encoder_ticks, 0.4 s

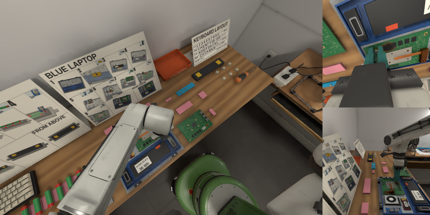R joints -84 84 126 127 -62 -66 137, 559 117 41, 0 0 -100, 12 99 0, 12. Torso joints 494. Base. Head -35 68. Camera 489 162 569, 31 -22 -93, -57 -82 0
1090,3008,3481,3489,1342,1298,3603,12,494,0,0,2048,1650,2820

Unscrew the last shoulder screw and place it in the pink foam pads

1089,3007,3480,3491,1342,1296,3597,0,494,0,0,2048,1651,2820
